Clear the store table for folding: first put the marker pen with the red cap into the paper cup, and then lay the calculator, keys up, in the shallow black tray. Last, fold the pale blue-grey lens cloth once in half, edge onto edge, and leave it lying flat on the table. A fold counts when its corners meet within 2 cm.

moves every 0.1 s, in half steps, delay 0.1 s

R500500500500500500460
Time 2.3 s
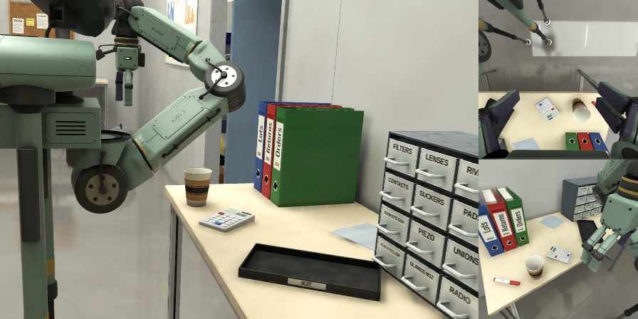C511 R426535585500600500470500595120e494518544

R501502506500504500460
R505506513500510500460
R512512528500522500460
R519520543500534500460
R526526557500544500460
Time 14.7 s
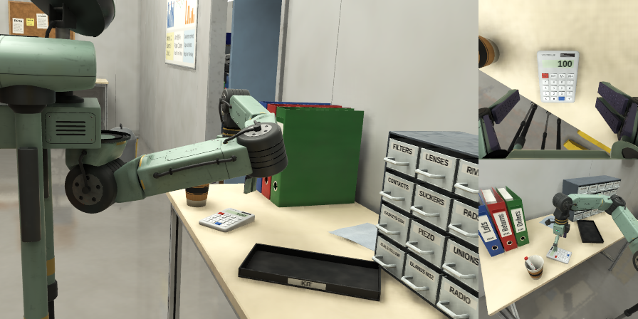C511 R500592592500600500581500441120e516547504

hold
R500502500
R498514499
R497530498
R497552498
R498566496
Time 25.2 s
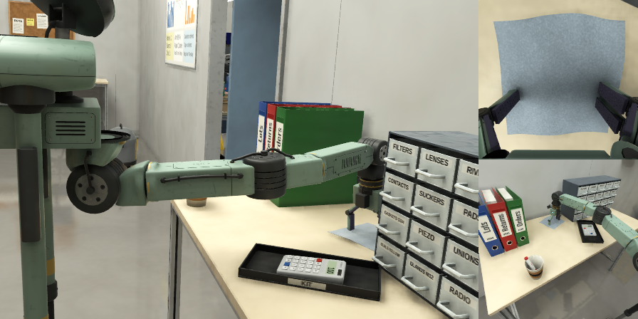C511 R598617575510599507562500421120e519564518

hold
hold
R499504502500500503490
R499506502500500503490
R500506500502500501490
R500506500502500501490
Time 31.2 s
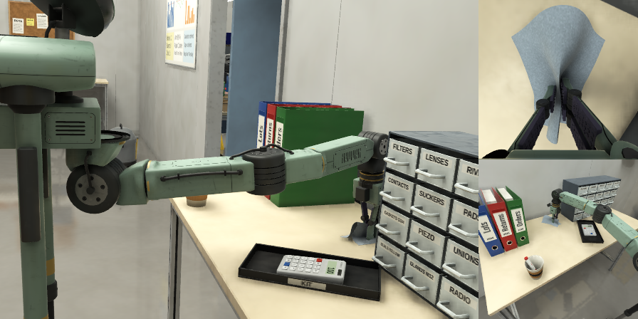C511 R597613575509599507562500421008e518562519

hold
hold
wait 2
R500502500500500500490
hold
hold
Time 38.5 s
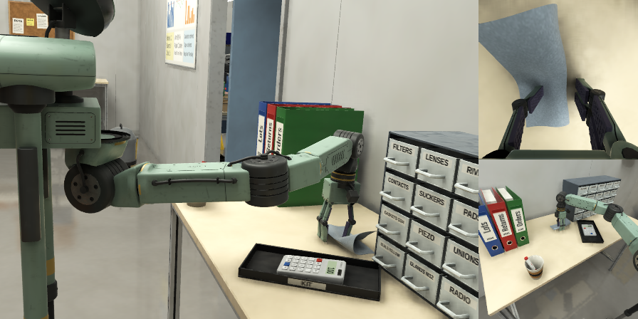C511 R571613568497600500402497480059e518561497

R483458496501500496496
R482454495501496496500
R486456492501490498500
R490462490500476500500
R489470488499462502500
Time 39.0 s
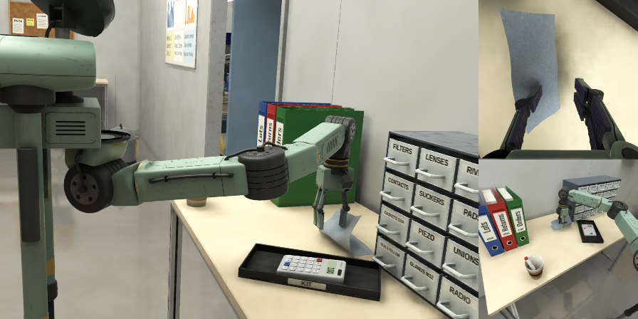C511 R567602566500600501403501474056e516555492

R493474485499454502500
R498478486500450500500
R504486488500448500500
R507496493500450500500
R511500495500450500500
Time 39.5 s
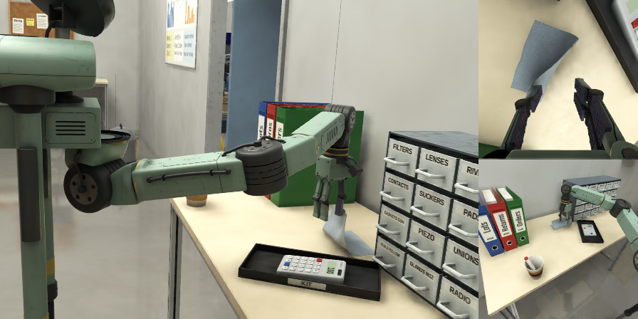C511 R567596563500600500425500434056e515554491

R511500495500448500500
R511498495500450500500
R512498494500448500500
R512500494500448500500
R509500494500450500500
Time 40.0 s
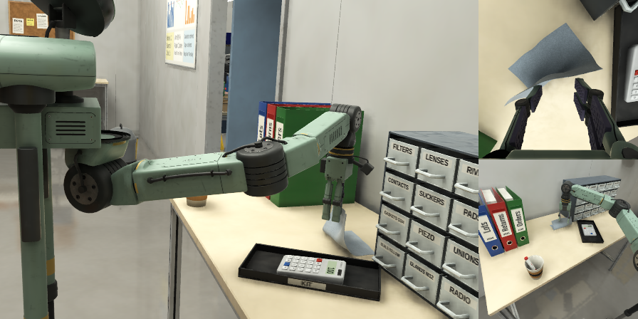C511 R570596561499600500465500406056e516554492

R509500494501448498500e497484498
R512498494501450498500
R509498494500462500500
R507500497500474500500
R504500498500486500500
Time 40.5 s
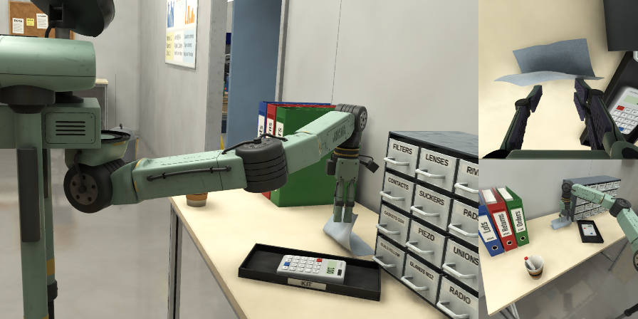C511 R572596560499600501507501400056e515553492

hold
hold
hold
R500502503500500500511
R501502506500502500524
R501502506
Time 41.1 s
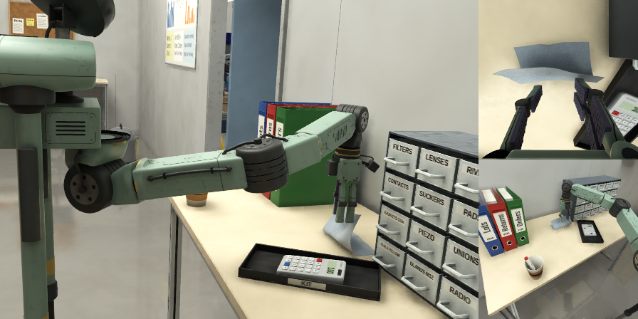C511 R573595560499600501511501401057e515553492

R501504506500502500531
R499506504500502500500
R498508506500502500527
R500508507500502500500
R501508506500502500519
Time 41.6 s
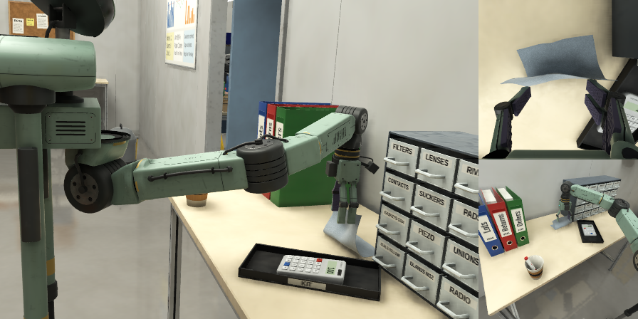C511 R573597561499600501509501400096e516553493

R501510506
R501510506500502500500
R507510505
R512510504
R515516503
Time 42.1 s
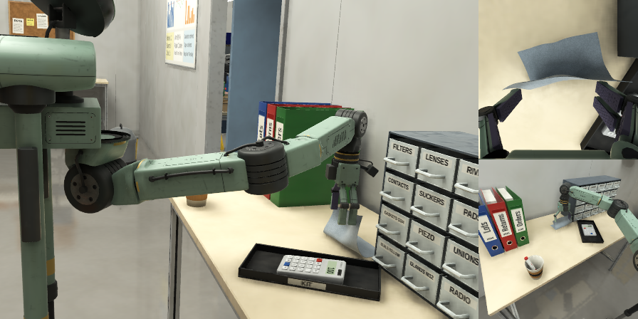C511 R573599563499600501507501400115e516554494

R516524501
R509530501
R502534501
R498534499
R497532498
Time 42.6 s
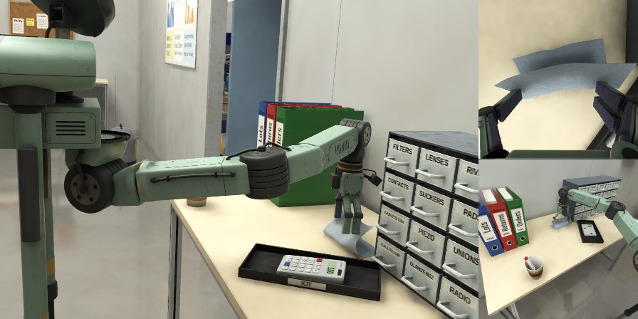C511 R576607563499600501507501400115e517559496

R496524499
R497516500
R498508499
hold
R500500500
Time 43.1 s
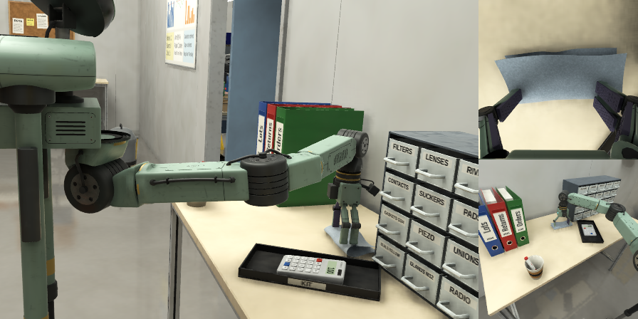C511 R575612563499600501507501400115e517560494

hold
hold
R500504500
R499510502498500499500
R497520500
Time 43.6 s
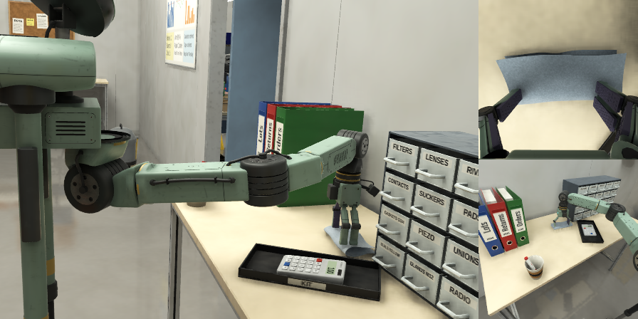C511 R575613563500600500507500400115e517561494

R497524500
R498522499
R500520500
R500514500
R500516500
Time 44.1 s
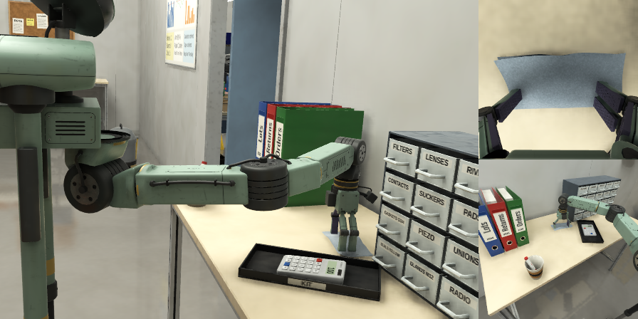C511 R575617563500600500507500400116e517563494

R500516500500500500500
R498514499500500500503
R500510500
R500500500
R499484502
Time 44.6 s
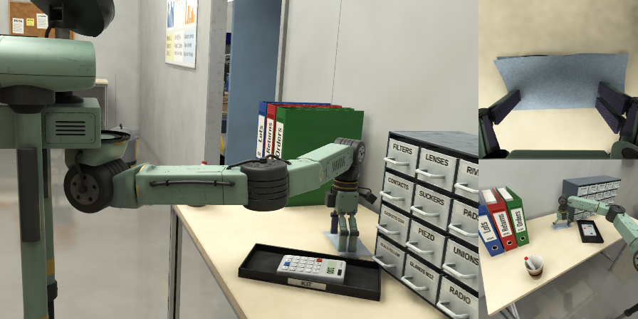C511 R575617563500600500507500400120e517563494

R497470500500498500500
R496462499
R494460498
R494468498
R496478499
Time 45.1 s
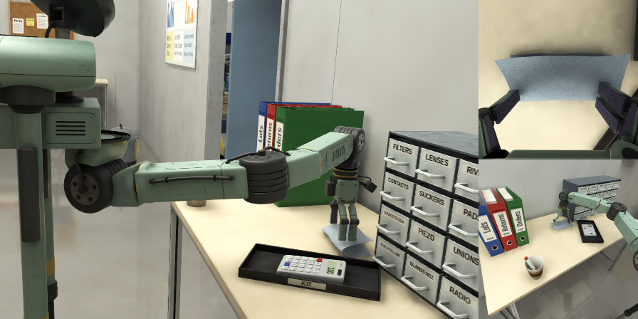C511 R573608563501600500508500400120e517558493

R497488500
hold
hold
hold
R490504500500504500495
R479510502500508500500
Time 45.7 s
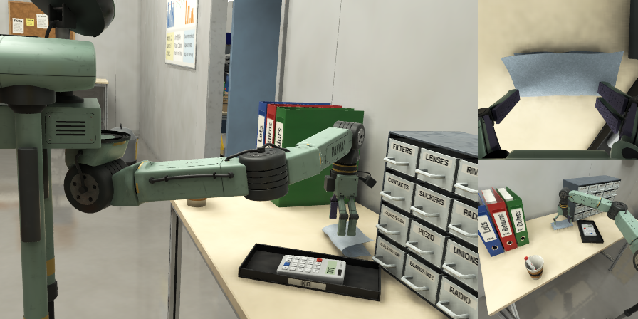C511 R573607563501600500507500400120e516557493

R474518502500510500500
R476526503502510501500
R484534501
R494538501
R500536500
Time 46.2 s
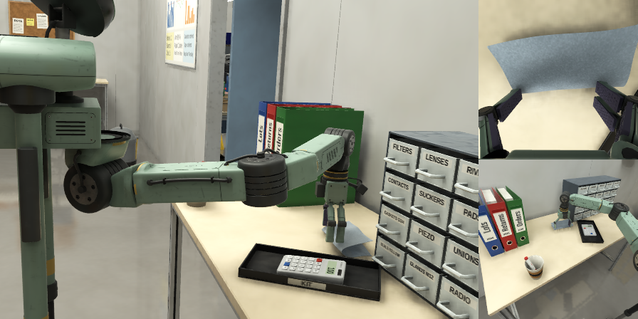C511 R567614564500600500501500400115e516561489

R500530500
R500522500
R500522500
R500522500499500502500
R501520498
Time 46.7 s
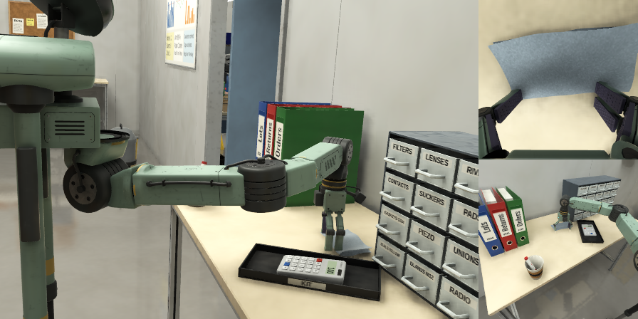C511 R567617564501600500501500400117e516562489

R500510500499500502510
R500500500502500501500
R500484500
R500466500
R500460500
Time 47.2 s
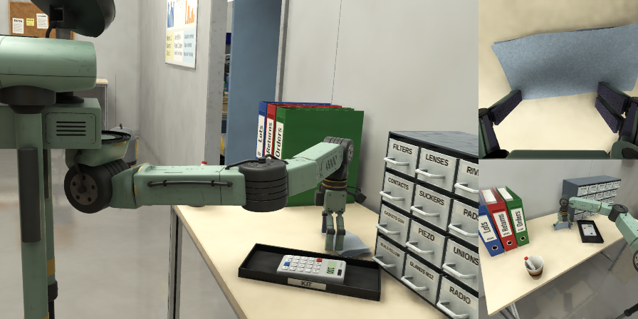C511 R567615563500600500501500400120e516560489

R500466500500500500495
R501480491
R501492481
R501498471
R501502464500498500500
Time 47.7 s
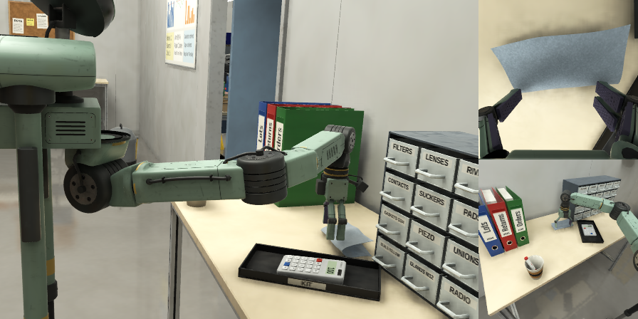C511 R568609561501600500500500400115e515558487

R501514471
R501526484
R501532496e500522493
R500532497e502524497
R500528500
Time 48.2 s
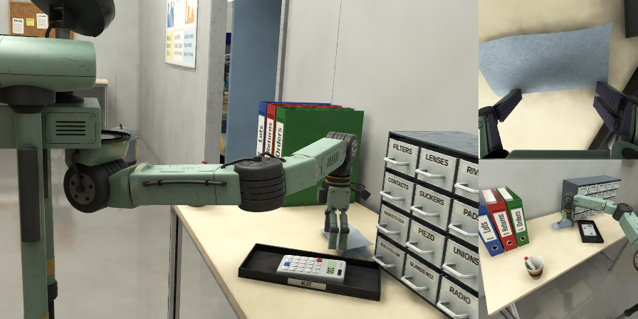C511 R568615556500600500501500400115e514562483

R500526500
R500520500
R500522500
R500522500
R500518500
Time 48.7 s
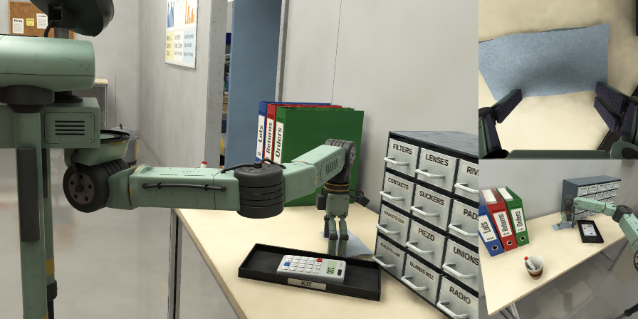C511 R568617556501600500501500400117e515563483

R500508500500500503510
R499494502
R499474502
R500454500
R500450500
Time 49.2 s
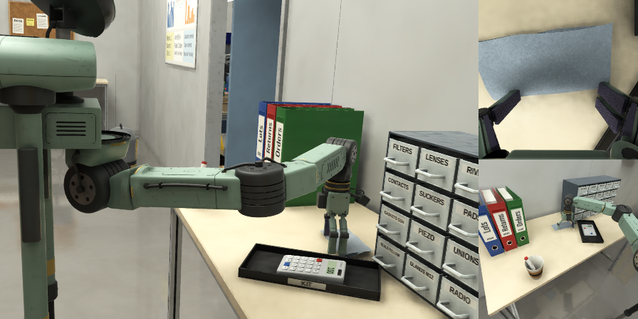C511 R568614556500600500501500400120e514560483

R500458500
R500476500
hold
hold
hold
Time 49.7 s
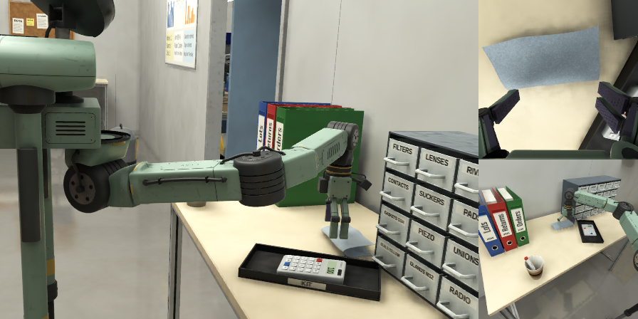C511 R568606556500600500501500400120e514557484

R500498507500500500488
R500498517500502500476
R499498522500504500500
R499500522500504500468
R501502520500504500500
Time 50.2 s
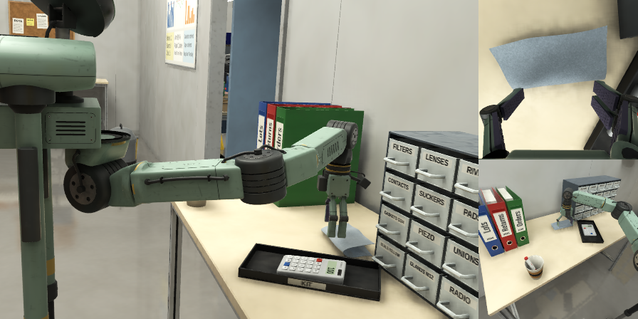C511 R568606560500600500499500400101e515557487

R501502520500504500471
R499504522500504500500
R501506520
R500520510
R500532503
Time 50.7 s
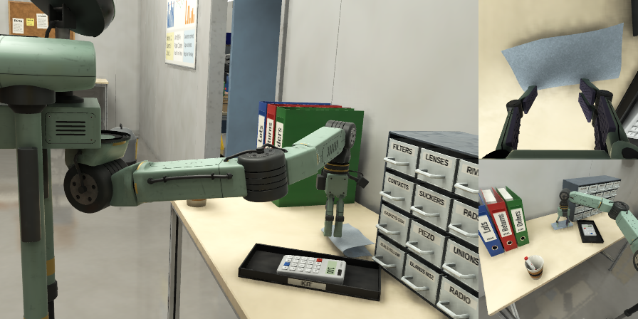C511 R568608565500600500496500400072e516558491

R500534500
R500528500
R500524500
R500522500
R500520500
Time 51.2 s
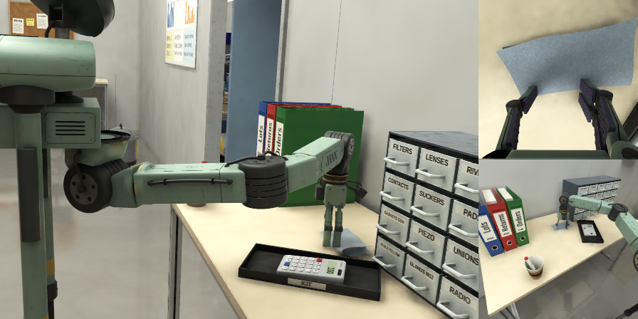C511 R568614565501600500496500400073e516561490

R500518500499500502504
R500506500
R501492498
R500474500
R499460502
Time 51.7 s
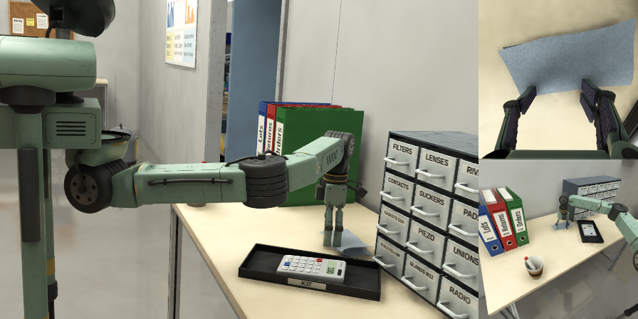C511 R568612565500600500496500400077e516559491

R500458500
R500464500
R500480500
R500494500
hold
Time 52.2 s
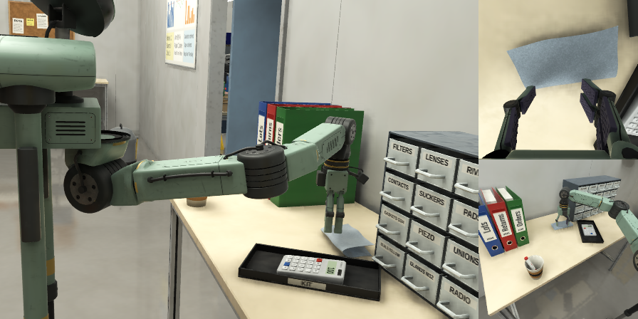C511 R568604565500600500496500400077e516556492

hold
R500502510500502500490
R498504520500506500479
R498506528500508500500
R498504528500508500476
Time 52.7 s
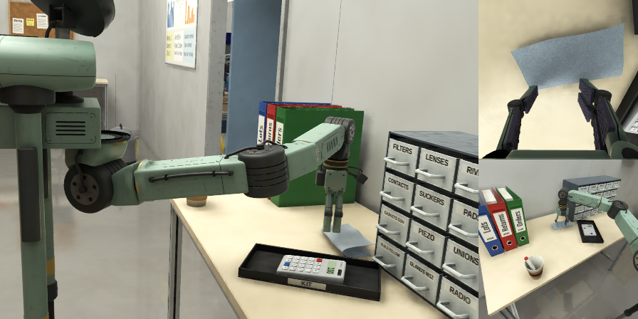C511 R567605568500600500493500400062e517556495

R497504525500506500500
R498508523500506500500
R500522514
R499532504
R500534500501500498500
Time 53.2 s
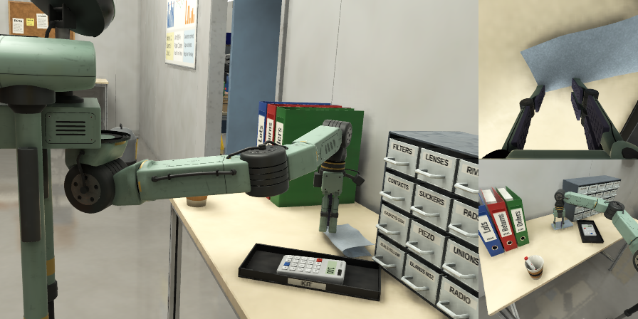C511 R567609573500600500489500401046e517558498

R500530500
R500526500
R500520500
R500522500
R500520500499500502505
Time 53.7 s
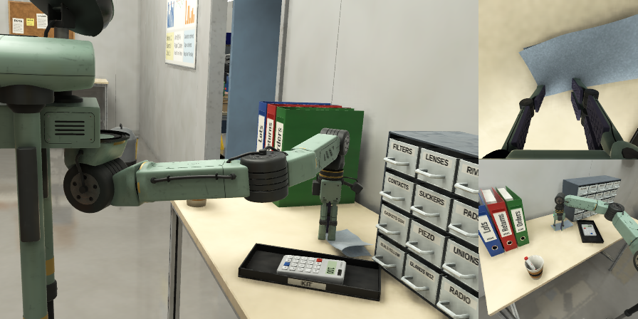C511 R567613573501600500488501401046e518560497

R501508498499498502500
R501492498499496502500
R500474500
R499460502
R498462499
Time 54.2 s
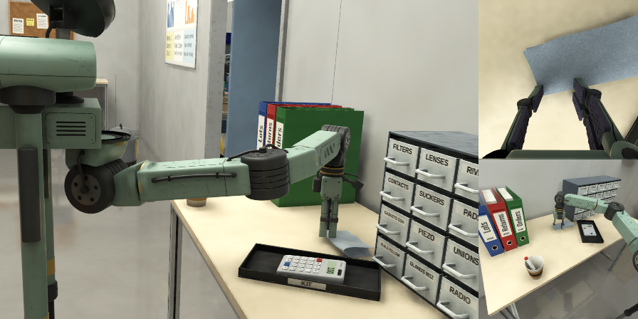C511 R567610573501600500490500400052e517558498

R500474500
R500486500
R500494500
hold
hold
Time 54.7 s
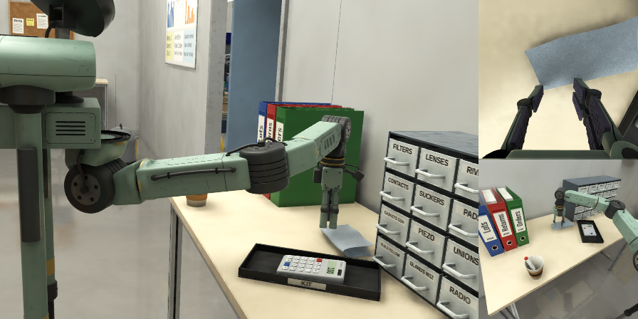C511 R567605573501600500490500400052e517555498

hold
hold
R504500498500512500505
R507500493500526500500
R511498488500540500500e501504498
R514498488500550500500
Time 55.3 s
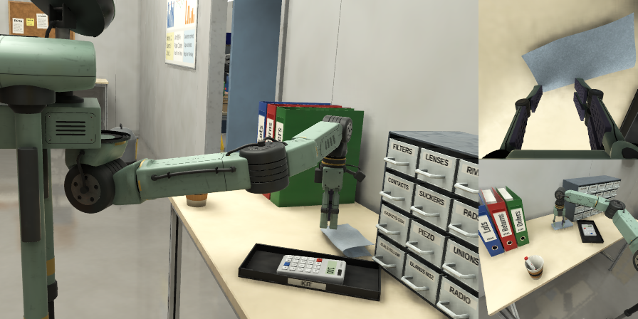C511 R568604572501600500477500403057e517555498

R515498486500554500500
R516498484500556500500
R516498484500556500500
R516498484500556500500
R515498486500554500500
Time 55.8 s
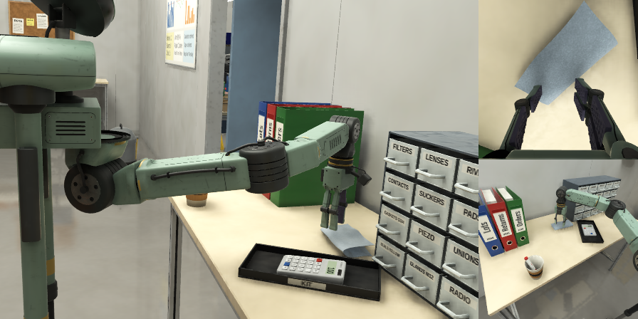C511 R572604568500600500431500427057e517554498

R515498486500556500500
R515498486500556500500
R515500486500554500500
R514506488501546498500
R511514491501536498500
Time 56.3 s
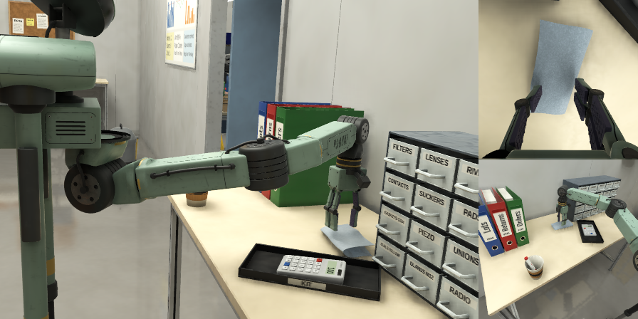C511 R576604564500600500404500471057e517554497

R506526495500522500500
R501536498
R500536500
R500530500
R500520500
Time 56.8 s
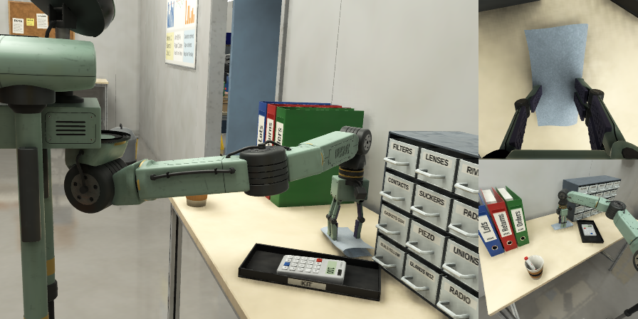C511 R578611563500600500401500484057e517557496

R500514500
hold
R500506500500500500492
hold
R500504500
